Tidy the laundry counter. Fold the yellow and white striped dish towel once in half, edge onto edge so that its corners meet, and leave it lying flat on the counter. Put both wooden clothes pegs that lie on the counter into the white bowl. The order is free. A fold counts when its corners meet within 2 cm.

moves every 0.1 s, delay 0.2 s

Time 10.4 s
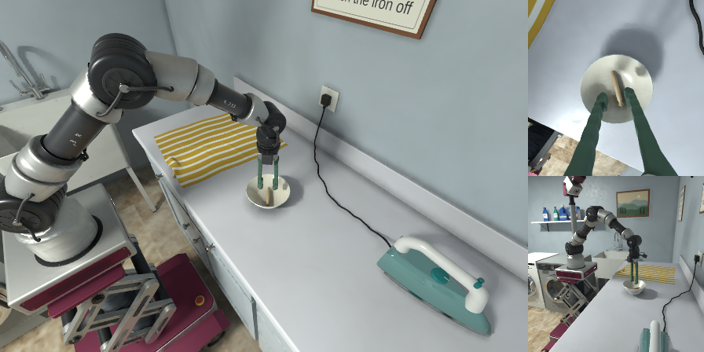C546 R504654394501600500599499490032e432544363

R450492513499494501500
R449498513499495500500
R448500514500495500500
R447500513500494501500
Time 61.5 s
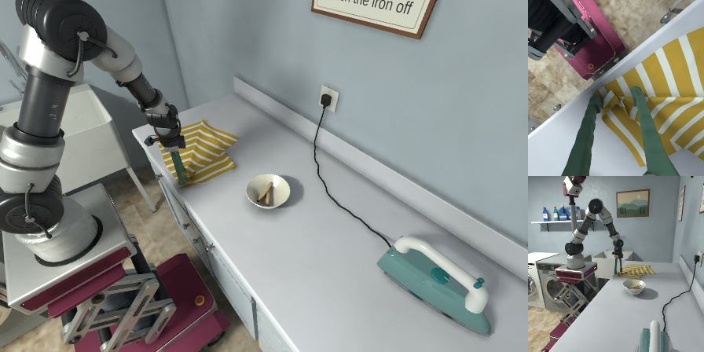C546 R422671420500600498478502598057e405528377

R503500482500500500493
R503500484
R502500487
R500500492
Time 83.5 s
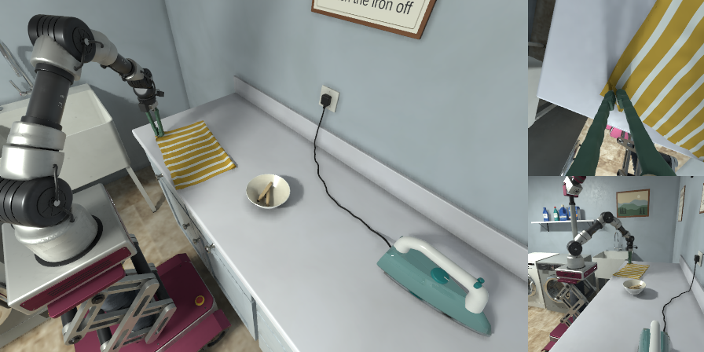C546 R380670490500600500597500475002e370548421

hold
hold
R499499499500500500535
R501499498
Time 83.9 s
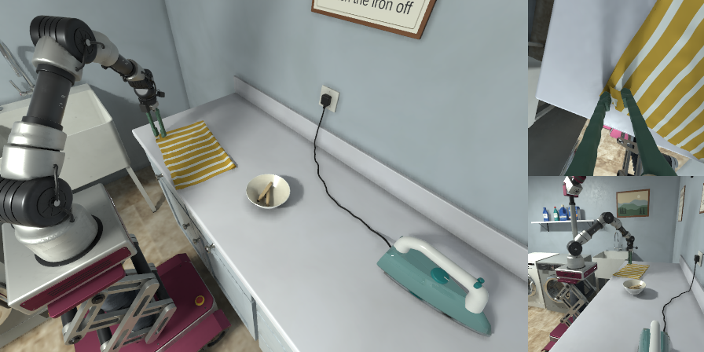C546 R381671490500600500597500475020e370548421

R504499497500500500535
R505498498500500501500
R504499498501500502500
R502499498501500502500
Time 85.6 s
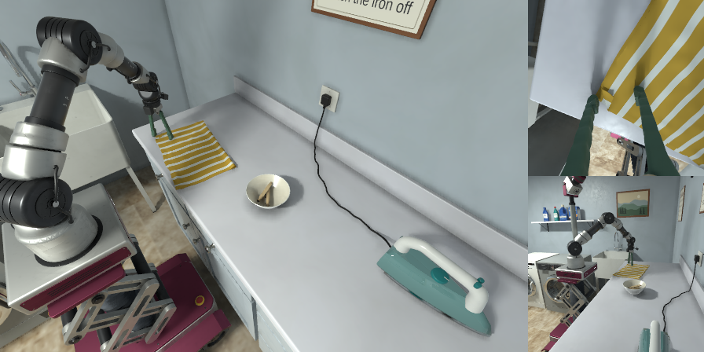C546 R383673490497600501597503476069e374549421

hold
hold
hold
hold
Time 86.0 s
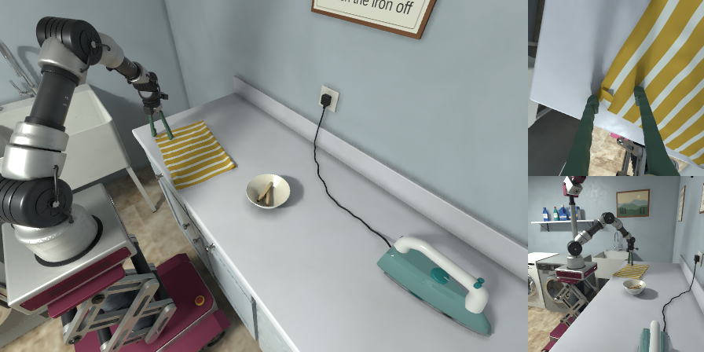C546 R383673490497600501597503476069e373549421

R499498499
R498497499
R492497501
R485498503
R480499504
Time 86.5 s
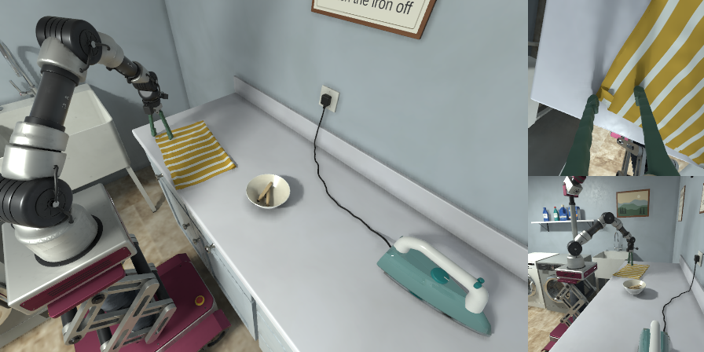C546 R383673490497600501597503476069e373549421

R477500505
R476500505
R477499505
R480499505
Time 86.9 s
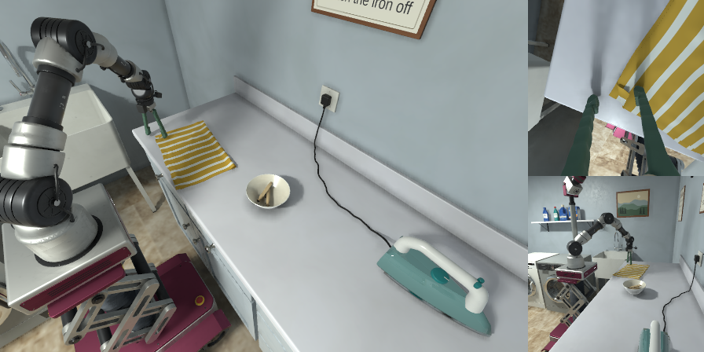C546 R374672492497600501597503476069e369549422

R483500503
R490500501
hold
hold
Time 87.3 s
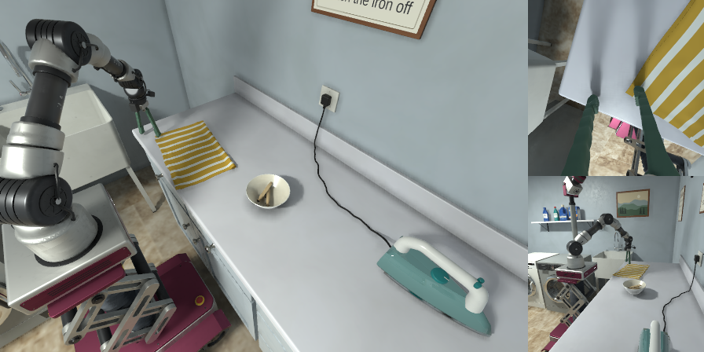C546 R367672495497600501597503476069e364551423

hold
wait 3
R500500499
hold
hold
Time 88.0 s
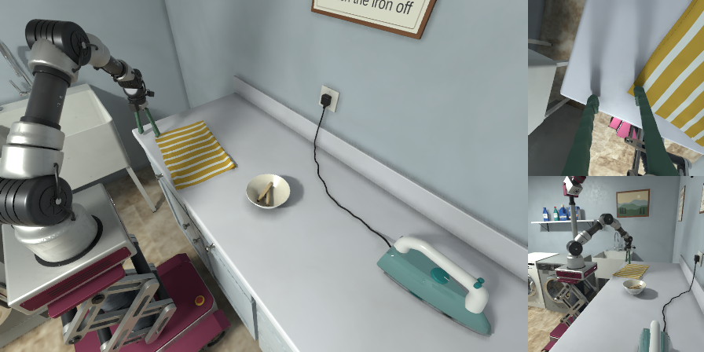C546 R367672495497600501597503476069e364551424

hold
R499487498
R503477498
R516481495
R527492492
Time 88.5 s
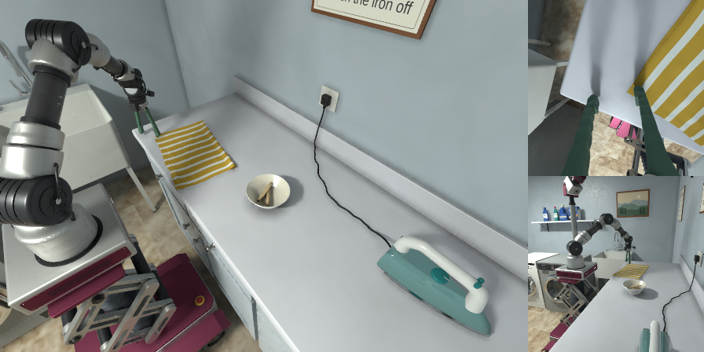C546 R367671495497600501597503476069e364550423

R525505493
R515511495
R505509497
hold
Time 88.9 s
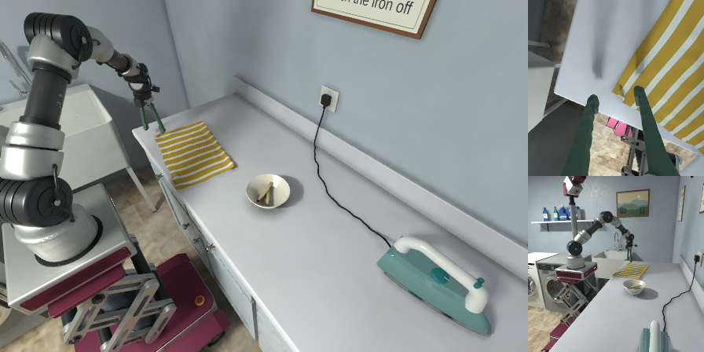C546 R376667492497600501597503476069e369547420

hold
hold
R492499499
R485498499
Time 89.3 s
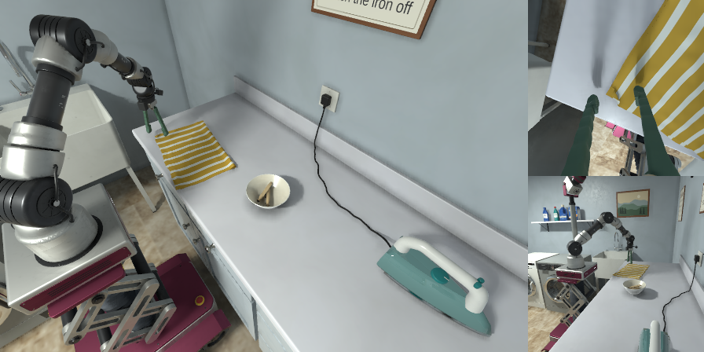C546 R378669492497600501597503476069e370548421

R482498500
R482499502
R485502502
R488504502
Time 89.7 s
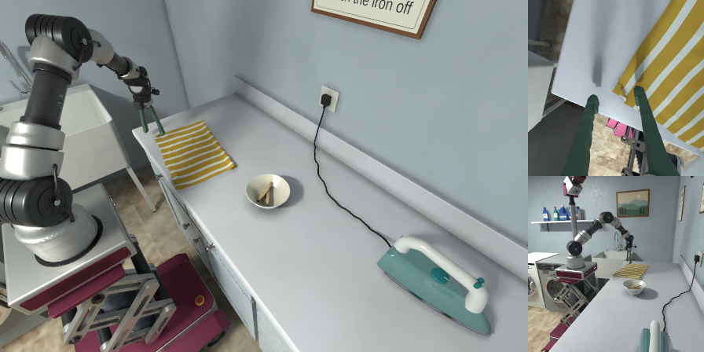C546 R373669492497600501597503476069e368548421

R490504501
R491504501
R491505501
R491505501
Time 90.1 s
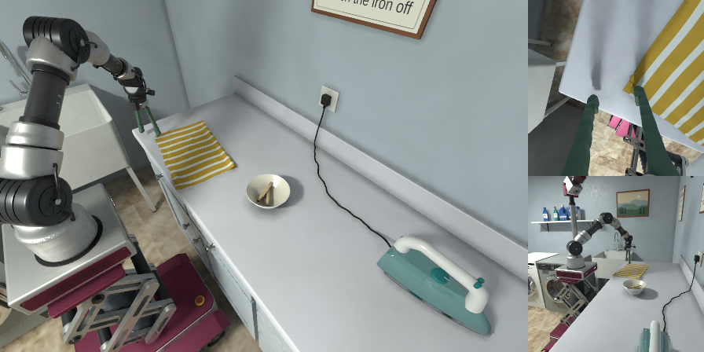C546 R368670493497600501597503476069e365549422

R494503500
R498501499
hold
hold
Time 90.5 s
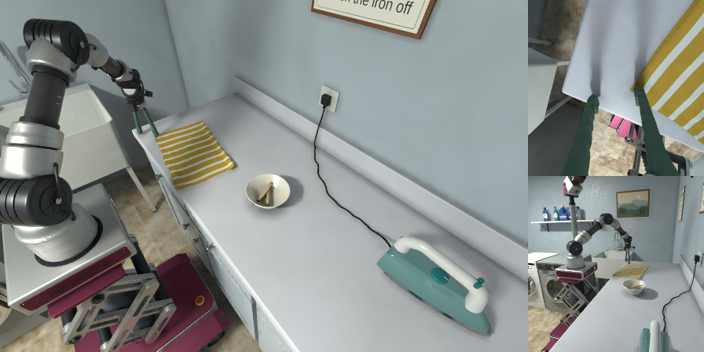C546 R365672494497600501597503476069e363551423

hold
R502489498
R506480497
R514484495
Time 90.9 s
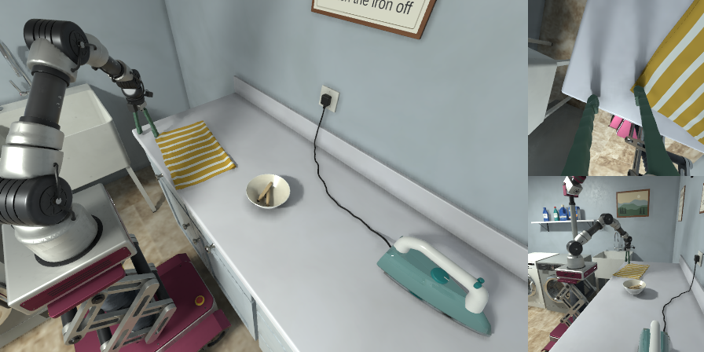C546 R365673494497600501597503476069e363551423

R519494494
R514500495
hold
hold
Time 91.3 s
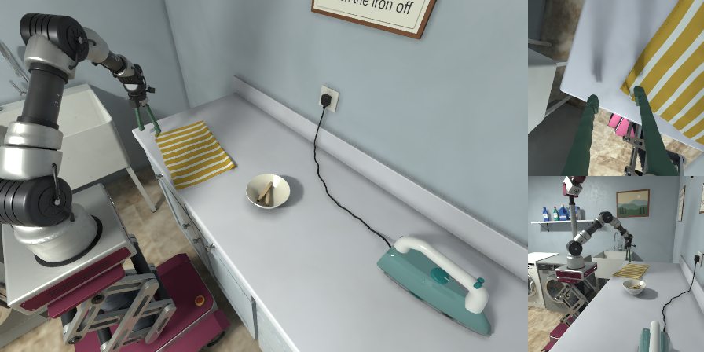C546 R371667493497600501597503476069e367547420

hold
R505491490500500500491
R512483478500499500480
R519479466500497500500
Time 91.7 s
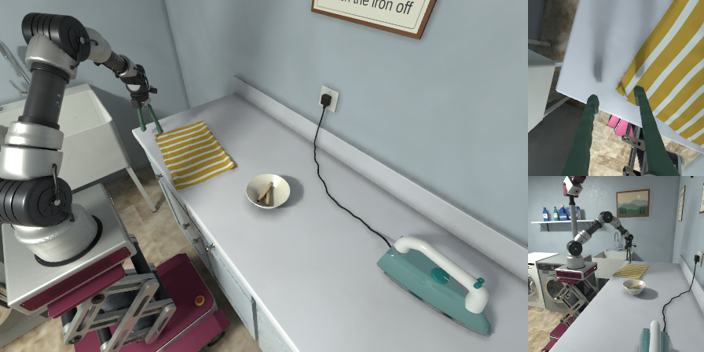C546 R372667492497600501597503476069e367547420

R523482458500494499500
R526489454499489499500
R527495452499484499500
R528499452499482499500
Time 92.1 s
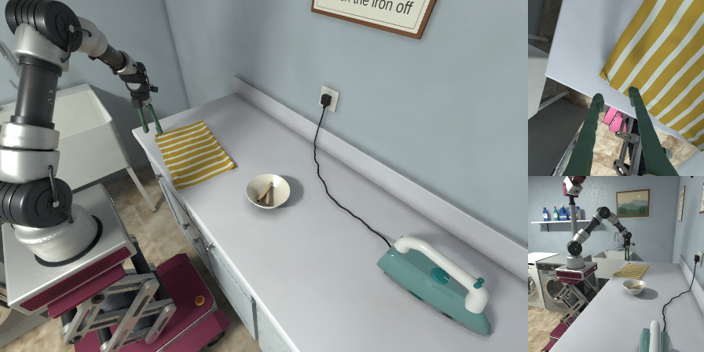C546 R380660479497600502598503480049e372536409

R528500452500482499500
R527500452500482499500
R527500452499482499500
R527500452499482499500
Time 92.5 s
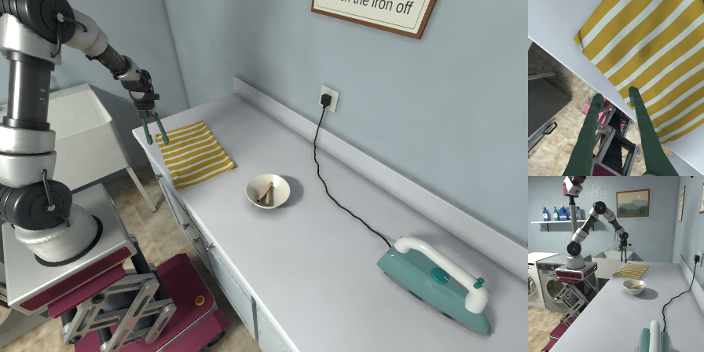C546 R392659458498600501600502506049e379528396

R528500452499482499500
R528501452499482499500
R527503453500483499500
R524507458500488499500
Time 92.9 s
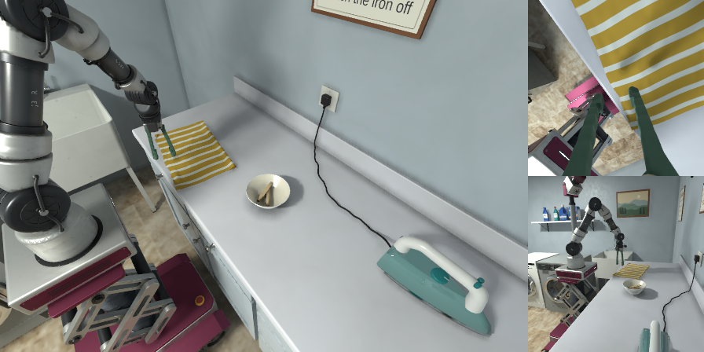C546 R405659437499600500594501533049e386522383

R521512463499492499500
R516515472
R511515479
R505508488
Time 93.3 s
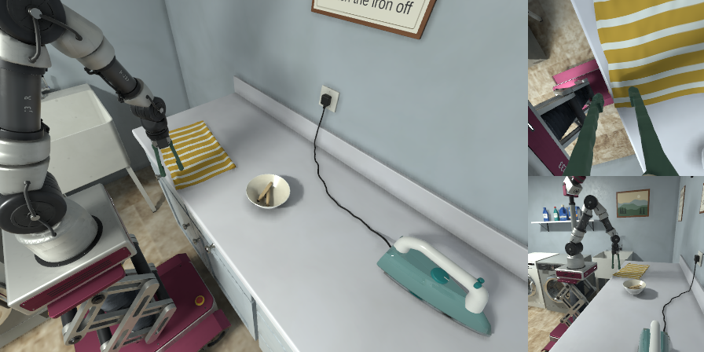C546 R416663418500600500586500551049e392521375

R501502495
hold
hold
hold
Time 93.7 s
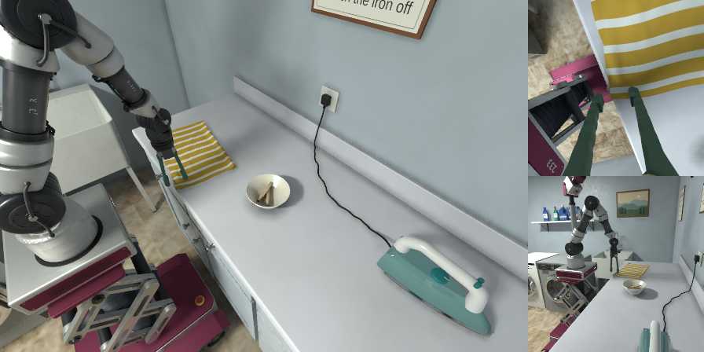C546 R419667412500600500586500551049e395522375

hold
R500487501500500500509
R502473502500500500523
R504461502
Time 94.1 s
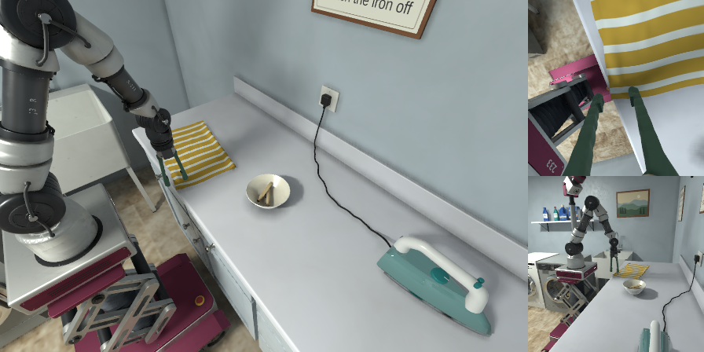C546 R419667412500600499586500551049e395522375

R504455503500500500515
R504452505
R504454504500500500508
R503462503
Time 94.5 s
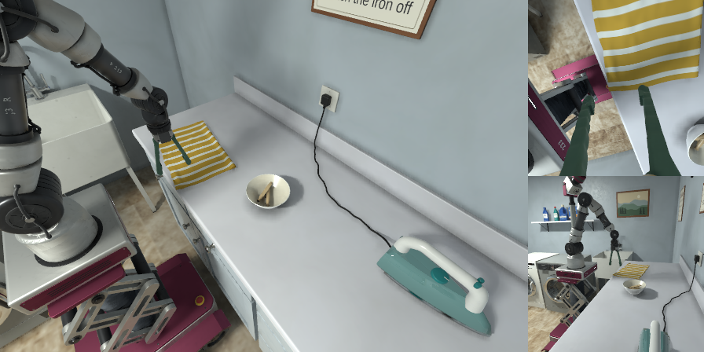C546 R421649414501600500586499551087e387517365

R502473502
R501486500
hold
R499499499
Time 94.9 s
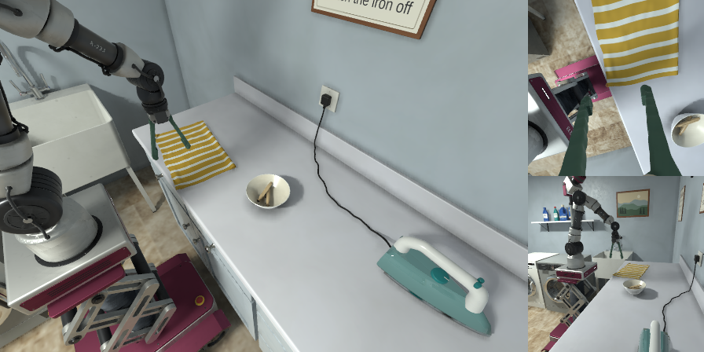C546 R423635415501600500586499551094e378513358

hold
hold
hold
hold
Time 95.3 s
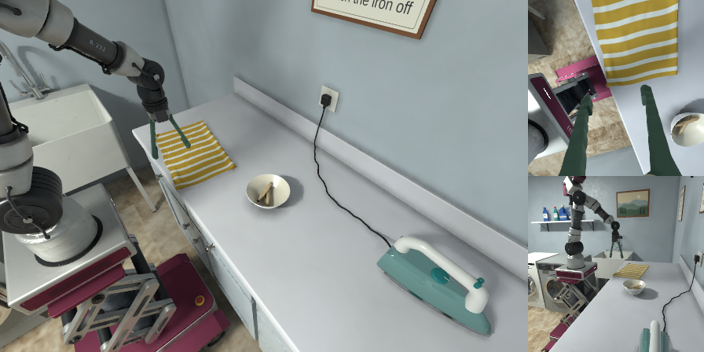C546 R423635415501600500586500551094e378513358

hold
hold
hold
hold
